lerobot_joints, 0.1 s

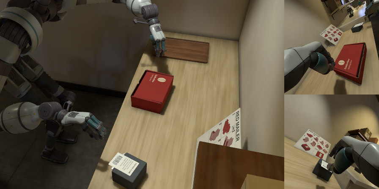R joints 4 40 29 131 8 -34 38, 608 -531 953, 73 -18 -66, 64 -15 75, 30, tips 21 33 153, 30 83 155, 6 84 154. L joints 102 53 -70 109 79 -47 3, 758 101 996, 16 -20 -97, -61 75 -26, 0, tips 21 -52 152, 30 -64 154, 7 -61 153. Torso joints 401. Base. Camera 970 -1324 1979, -15 72 -67, 97 23 2
{"right_j1.pos": 4.0, "right_j2.pos": 39.9, "right_j3.pos": 28.8, "right_j4.pos": 131.3, "right_j5.pos": 7.8, "right_j6.pos": -34.5, "right_j7.pos": 38.4, "right_grip.pos": 25, "right_thumb_x.pos": 21.3, "right_thumb_y.pos": 33.1, "right_thumb_z.pos": 153.1, "right_index_x.pos": 29.6, "right_index_y.pos": 83.3, "right_index_z.pos": 154.6, "right_middle_x.pos": 6.0, "right_middle_y.pos": 83.6, "right_middle_z.pos": 154.5, "left_j1.pos": 102.0, "left_j2.pos": 53.4, "left_j3.pos": -69.7, "left_j4.pos": 109.3, "left_j5.pos": 79.4, "left_j6.pos": -46.9, "left_j7.pos": 3.1, "left_grip.pos": 0, "left_thumb_x.pos": 20.7, "left_thumb_y.pos": -52.5, "left_thumb_z.pos": 152.0, "left_index_x.pos": 30.0, "left_index_y.pos": -63.8, "left_index_z.pos": 154.4, "left_middle_x.pos": 6.6, "left_middle_y.pos": -60.9, "left_middle_z.pos": 153.2, "t1.pos": 401.3, "forward.pos": 0.0, "left.pos": 0.0, "turn_left.pos": 0.0}

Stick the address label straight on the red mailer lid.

{"right_j1.pos": 7.0, "right_j2.pos": 33.1, "right_j3.pos": 27.4, "right_j4.pos": 126.6, "right_j5.pos": 0.9, "right_j6.pos": -29.6, "right_j7.pos": 37.9, "right_grip.pos": 25, "right_thumb_x.pos": 21.4, "right_thumb_y.pos": 32.8, "right_thumb_z.pos": 153.2, "right_index_x.pos": 29.6, "right_index_y.pos": 83.6, "right_index_z.pos": 154.6, "right_middle_x.pos": 6.0, "right_middle_y.pos": 83.7, "right_middle_z.pos": 154.6, "left_j1.pos": 102.0, "left_j2.pos": 53.3, "left_j3.pos": -69.8, "left_j4.pos": 109.2, "left_j5.pos": 79.3, "left_j6.pos": -47.0, "left_j7.pos": 3.1, "left_grip.pos": 0, "left_thumb_x.pos": 24.0, "left_thumb_y.pos": -73.1, "left_thumb_z.pos": 143.6, "left_index_x.pos": 28.9, "left_index_y.pos": -47.9, "left_index_z.pos": 147.4, "left_middle_x.pos": 6.9, "left_middle_y.pos": -55.9, "left_middle_z.pos": 150.8, "t1.pos": 401.5, "forward.pos": 0.2, "left.pos": 0.0, "turn_left.pos": 0.0}
